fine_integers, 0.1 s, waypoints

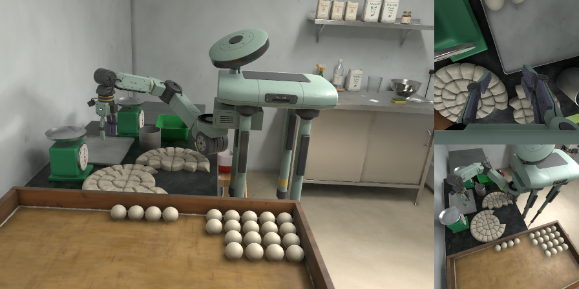R 681 -1 146, 1 -1 -100, -27 -96 0, 60. Base. Camera 216 1521 717, -1 -93 -36, -100 -1 6
68095,-60,14644,31065,-4291,218,6048,0,0,0

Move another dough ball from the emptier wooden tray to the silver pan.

61737,5741,14578,31369,1407,-14,5984,-12,-3,0
